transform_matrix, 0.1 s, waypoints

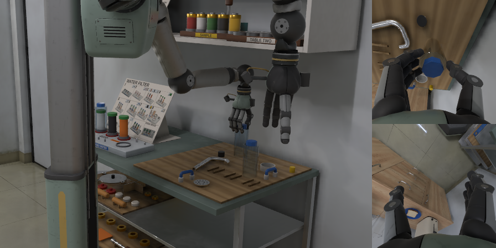R 468 -300 363, 0 0 -100, 0 100 0, 126, tips 0 -75 145, 23 74 147, 0 74 147, -23 74 147. L 458 572 148, 1 0 -100, 64 77 1, 53, tips 0 34 145, 23 -29 146, 0 -37 147, -23 -31 146. Base. Camera 288 -1331 614, -4 97 -23, 100 4 2
right matrix: -1.000 0.000 -0.003 0.468 0.001 1.000 -0.002 -0.300 0.003 -0.002 -1.000 0.363; gripper: 0.126; thumb: 0.000 -0.075 0.145; index: 0.023 0.074 0.147; middle: 0.000 0.074 0.147; ring: -0.023 0.074 0.147
left matrix: -0.766 0.643 0.005 0.458 0.643 0.766 0.005 0.572 -0.001 0.007 -1.000 0.148; gripper: 0.053; thumb: 0.000 0.034 0.145; index: 0.023 -0.029 0.146; middle: 0.000 -0.037 0.147; ring: -0.023 -0.031 0.146
base: 0.000 0.000 0.000

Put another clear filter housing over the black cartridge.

right matrix: -1.000 0.001 -0.001 0.468 0.001 1.000 -0.002 -0.301 0.001 -0.002 -1.000 0.362
left matrix: -0.857 0.514 0.042 0.446 0.515 0.856 0.041 0.578 -0.015 0.056 -0.998 0.170; gripper: 0.039; thumb: 0.000 0.020 0.141; index: 0.023 -0.025 0.145; middle: 0.000 -0.023 0.145; ring: -0.023 -0.024 0.145
base: 0.001 0.000 0.000
